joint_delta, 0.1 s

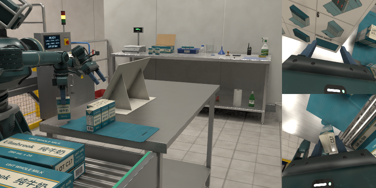R joints 99 38 -97 118 -85 85 55, 378 -112 110, 0 0 -100, 41 -91 0, 40. L joints 60 48 -53 127 48 -91 -126, 488 169 158, 63 -11 -77, -17 -99 0, 78. Torso joints 430. Base. Camera 945 -1456 471, -13 96 -23, 99 14 0

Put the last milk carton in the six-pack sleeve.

R498518502489495504402496 L500500500500500501500500 B500500500
